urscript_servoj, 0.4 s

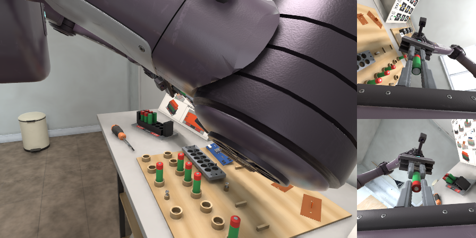R joints 53 47 -93 89 16 53 109, 474 -3 225, 0 99 17, 70 12 -70, 17. L joints 65 59 -91 100 -12 44 -65, 478 50 237, 0 -98 -18, -50 -15 85, 17. Torso joints 839. Base. Camera 118 -520 389, 49 81 -34, 86 -50 5
servoj([0.9265, 0.8244, -1.6194, 1.5555, 0.2788, 0.9316, 1.8957]) # right
rq_move(216) # right
servoj([1.1383, 1.0335, -1.5950, 1.7432, -0.2064, 0.7703, -1.1267]) # left
rq_move(216) # left
set_torso([0.839])
set_base([0.000, 0.000, 0.0000])

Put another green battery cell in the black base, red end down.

servoj([0.9264, 0.8246, -1.6193, 1.5555, 0.2793, 0.9325, 1.8955]) # right
rq_move(172) # right
servoj([1.1386, 1.0338, -1.5950, 1.7436, -0.2069, 0.7688, -1.1268]) # left
rq_move(255) # left
